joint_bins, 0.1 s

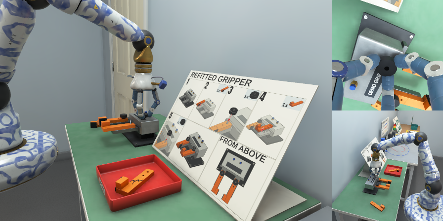R joints 47 30 45 96 -23 64 -167, 514 -113 957, 0 0 -100, -99 15 0, 21, tips 0 -20 146, 16 9 146, -15 9 146. Torso joints 482. Base. Camera 212 -821 1165, 47 85 -24, 88 -48 2

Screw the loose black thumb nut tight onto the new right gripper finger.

135 124 134 135 129 126 124 11 128 128 128 128 128 128 128 128 128 128 128 128 128
